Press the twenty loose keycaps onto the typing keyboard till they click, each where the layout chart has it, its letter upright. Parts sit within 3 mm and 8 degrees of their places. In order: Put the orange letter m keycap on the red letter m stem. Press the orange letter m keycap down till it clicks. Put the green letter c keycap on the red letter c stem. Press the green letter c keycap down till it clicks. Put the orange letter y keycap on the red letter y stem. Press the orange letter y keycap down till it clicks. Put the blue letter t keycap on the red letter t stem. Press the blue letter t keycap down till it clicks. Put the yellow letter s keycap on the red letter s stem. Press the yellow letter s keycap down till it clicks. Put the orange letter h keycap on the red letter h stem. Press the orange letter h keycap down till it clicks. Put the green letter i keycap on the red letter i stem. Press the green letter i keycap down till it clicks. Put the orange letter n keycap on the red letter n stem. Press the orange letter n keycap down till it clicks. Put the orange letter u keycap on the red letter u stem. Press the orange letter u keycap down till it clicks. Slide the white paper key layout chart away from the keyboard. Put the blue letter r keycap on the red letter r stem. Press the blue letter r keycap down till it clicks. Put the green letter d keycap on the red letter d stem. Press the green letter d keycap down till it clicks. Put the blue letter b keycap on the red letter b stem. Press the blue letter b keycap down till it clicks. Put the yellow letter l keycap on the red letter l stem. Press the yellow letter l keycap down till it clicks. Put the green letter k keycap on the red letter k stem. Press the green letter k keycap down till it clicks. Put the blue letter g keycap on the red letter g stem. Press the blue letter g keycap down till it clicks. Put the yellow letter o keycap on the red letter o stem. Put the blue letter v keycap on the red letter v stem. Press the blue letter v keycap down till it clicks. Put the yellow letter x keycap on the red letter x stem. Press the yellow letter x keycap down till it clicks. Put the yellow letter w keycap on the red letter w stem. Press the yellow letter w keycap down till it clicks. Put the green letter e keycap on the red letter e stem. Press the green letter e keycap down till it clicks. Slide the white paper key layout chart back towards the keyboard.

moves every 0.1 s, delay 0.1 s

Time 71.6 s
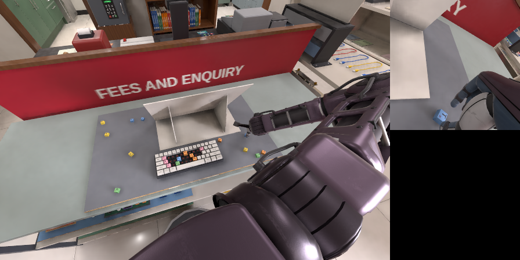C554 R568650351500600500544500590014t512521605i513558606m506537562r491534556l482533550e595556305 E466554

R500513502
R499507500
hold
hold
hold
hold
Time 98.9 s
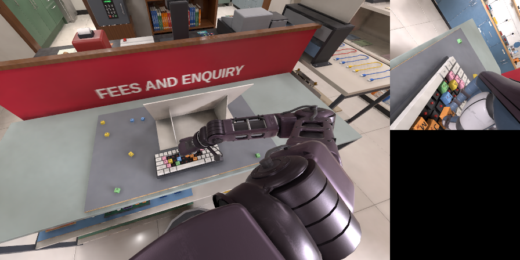C554 R494642319493597525403500474003t513529605i513552606m506537554r492535549l482534544e583583311 E466554

R500505499500499500500
R501510498500498500500
R500507498
R500503499
hold
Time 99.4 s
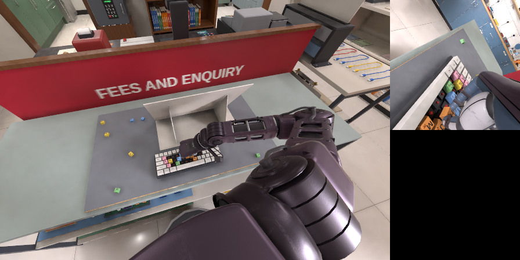C554 R495645318492597525404499473003t513529605i513552606m506537554r492535549l482534544e583584310 E466554

hold
R499499499t500506499i501492498r500501499
R499498499t500502499i500497499r500500499
R499498500t500499500i500501500r500499500
R500498500t500497500i499504500r500499501
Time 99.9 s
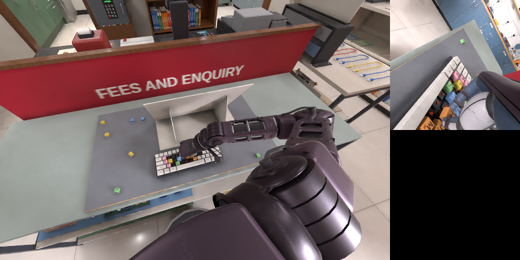C554 R495645318492597525404499473005t512527605i513552606m506537554r492535549l482534544e583584310 E466554

R502497501501500497500t500496500i499505500
R504495501502501494500t500493500i500506500m500500504r500500502l500499502
R506494502503502492500t500495500l501498503
R508495502503503491500i500501500l500499504
R506497501502502494500m500500502r500500502
